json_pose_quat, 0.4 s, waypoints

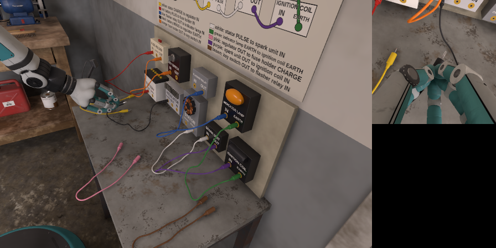R 559 -28 100, 77 -25 -59, -59 -65 -48, 3, tips 0 -8 147, 9 -2 147, 4 8 148, -7 10 145, -11 -4 146. Base. Camera 216 -711 553, 59 55 -59, 71 -70 5
{"arm": {"position": [0.559, -0.028, 0.100], "rotation": [0.073, -0.790, 0.414, -0.446], "gripper": 0.003, "thumb": [0.000, -0.008, 0.147], "index": [0.009, -0.002, 0.147], "middle": [0.004, 0.008, 0.148], "ring": [-0.007, 0.010, 0.145], "little": [-0.011, -0.004, 0.146]}, "base": [0.000, 0.000, 0.000]}

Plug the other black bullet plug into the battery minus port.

{"arm": {"position": [0.584, 0.015, 0.083], "rotation": [0.107, -0.841, 0.334, -0.412], "gripper": 0.000, "thumb": [0.000, 0.003, 0.141], "index": [-0.004, 0.001, 0.139], "middle": [-0.004, -0.006, 0.139], "ring": [0.000, 0.001, 0.139], "little": [0.000, 0.000, 0.139]}}
